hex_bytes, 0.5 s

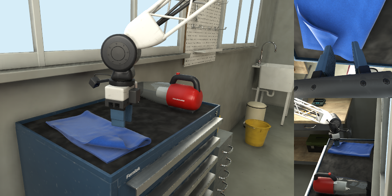R -64 234 581, 0 100 1, 34 -1 94, 34. Camera 1267, 1 28 96, 100 -3 0

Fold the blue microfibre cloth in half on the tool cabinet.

8607AE88280C7FF70EA2A
